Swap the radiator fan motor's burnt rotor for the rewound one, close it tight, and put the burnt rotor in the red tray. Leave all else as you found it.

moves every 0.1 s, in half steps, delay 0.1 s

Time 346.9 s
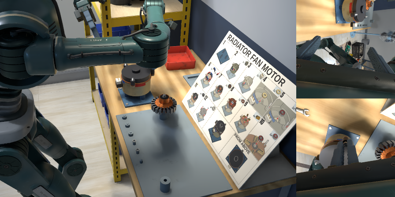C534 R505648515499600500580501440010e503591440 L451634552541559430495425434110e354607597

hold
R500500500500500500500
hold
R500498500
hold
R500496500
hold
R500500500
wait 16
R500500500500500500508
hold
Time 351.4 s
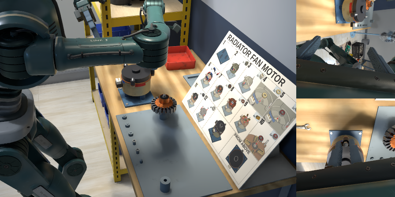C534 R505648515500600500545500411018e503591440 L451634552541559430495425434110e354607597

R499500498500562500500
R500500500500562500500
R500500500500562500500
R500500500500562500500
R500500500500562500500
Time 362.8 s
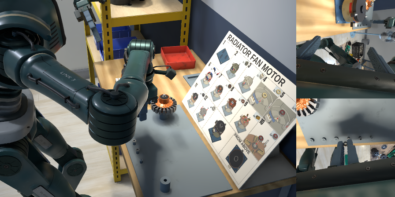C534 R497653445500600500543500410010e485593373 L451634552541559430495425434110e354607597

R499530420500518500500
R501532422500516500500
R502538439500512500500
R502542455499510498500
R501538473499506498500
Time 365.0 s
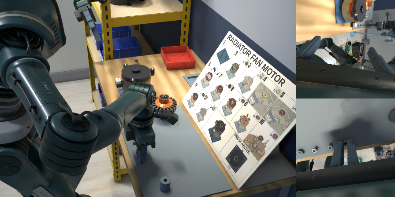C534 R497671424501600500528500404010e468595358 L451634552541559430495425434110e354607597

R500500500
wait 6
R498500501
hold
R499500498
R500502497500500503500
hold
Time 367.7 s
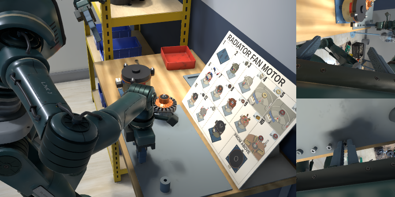C534 R497672424500600500528500404010e468595358 L451634552541559430495425434110e354607597

hold
R500504500
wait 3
R501504502
hold
R502504499
hold
R500504497
R499504498
hold
R497504500
hold
R497504503
hold
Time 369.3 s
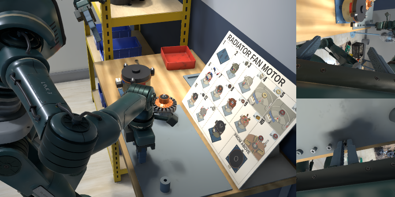C534 R497672424500600500528500404010e468595358 L451634552541559430495425434110e354607597

R500504503
hold
R501504504
R504504502
hold
R506502501
R507502499
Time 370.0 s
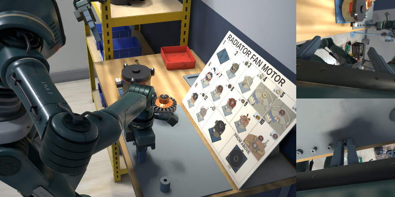C534 R497672424500600500528500404010e468595358 L451634552541559430495425434110e354607597

R509504498
R507504496
R506502495
R505502496
R502504496
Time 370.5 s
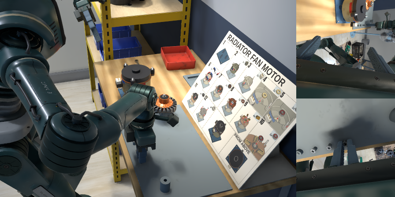C534 R497672424499600500528500404010e468595358 L451634552541559430495425434110e353607597

hold
R500504497
R499504498
hold
R497504500
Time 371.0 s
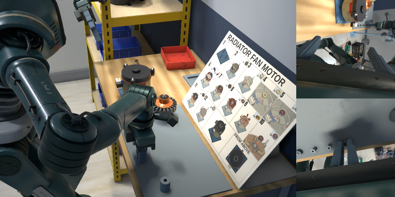C534 R497672423500600500528500404010e468595358 L451634552541559430495425434110e354607597

hold
hold
R496504498
R493504498
R492504499
R496504501
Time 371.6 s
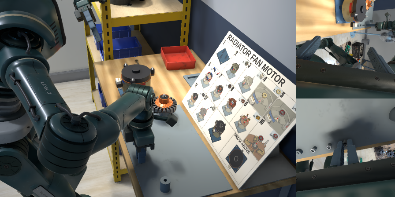C534 R496672423500600500528500404010e467595358 L451634552541559430495425434110e354607597

R494504502
hold
R494504505
R494504508
R495504509
R495504507
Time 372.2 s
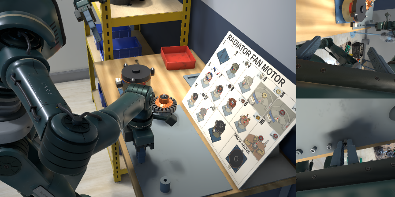C534 R496672424501600499528499404010e468595358 L451634552541559430495425434110e354607597

R497504505501500502500
R498502501
R500498500
R502496499
R500498497
R500504497
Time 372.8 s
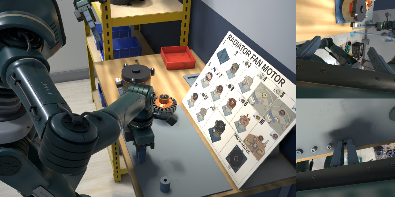C534 R497671424500600500528499404010e468595358 L451634552541559430495425434110e353607597

hold
R500504500
R500504500
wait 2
R503504500
R508504501
R511504501
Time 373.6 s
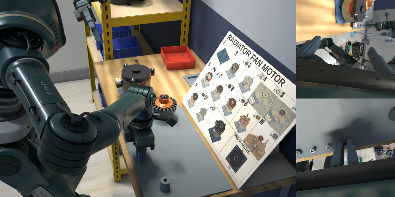C534 R497672423500600500528500404010e468595358 L451634552541559430495425434110e354607597

hold
R509504498
R502500499500500500500
hold
hold
hold
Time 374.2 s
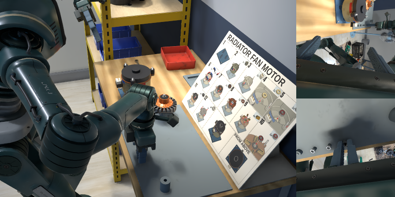C534 R497672423499600500528500404010e468595358 L451634552541559430495425434110e354607597

hold
R503502500500500500509
hold
hold
hold
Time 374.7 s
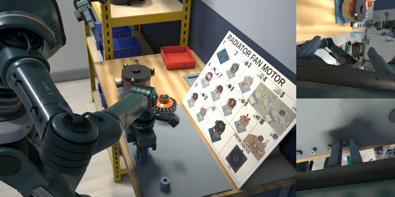C534 R497672423499600500528500404019e468596358 L451634552541559430495425434110e354607597

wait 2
R500480500
R499460506500500497503
R497448525
R495446548499500498505
R495452566
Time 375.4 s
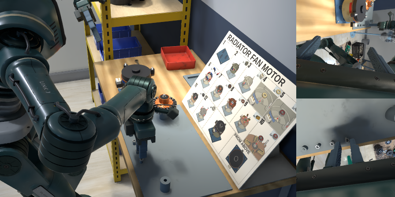C534 R497665425500600500528500404022e468594358 L451634552541559430495425434110e354607597

R497458575500500500504
R497462578
R497460578500500500505
R495458576e559490563
R491456577500500500505
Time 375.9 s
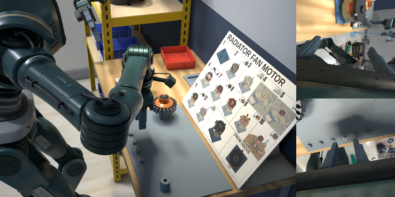C534 R496653445501600499528499404036e484595371 L451634552541559430495425434110e354607597

R491456574
R493458573
R495468576
R498482582
R496494586
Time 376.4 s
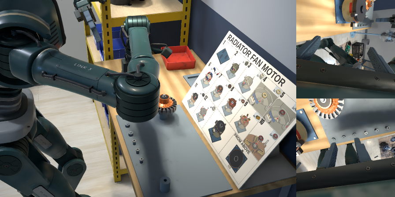C534 R494642465501600499528499404041e497592391 L451634552541559430495425434110e354607597

R494500588501500502504e527496587
R493502589
R493500589502500499497
R493502589
R491504587
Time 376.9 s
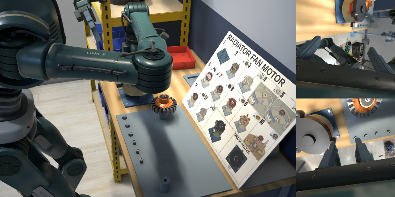C534 R492641489500600499528499404043e504592415 L451634552541559430495425434110e354607597

R492504579
R495504566
R497508547
R499514527
R502516512
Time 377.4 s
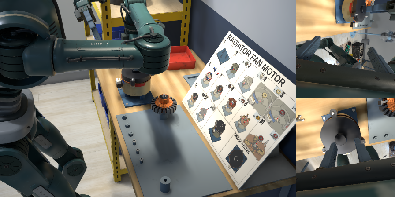C534 R490643508500600499528499404042e503592435 L451634552541559430495425434110e354607597

R503512503
R500506500
R500502500
hold
hold
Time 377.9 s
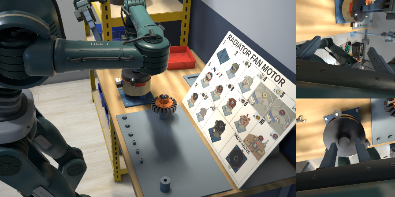C534 R490645510501600500528500404042e503593436 L451634552541559430495425434110e354607597

hold
R501502502
R500506503
R498508501
R498508501500500500503
R498510501
R500510503500500500496
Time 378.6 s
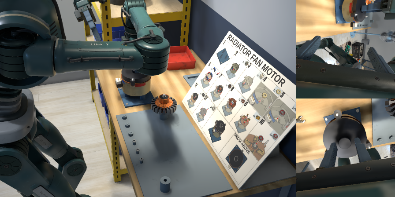C534 R490647510501600500528500404045e503594436 L451634552541559430495425434110e354607597

R501508502
R500506500500500500496
R500504500
R500504500
hold
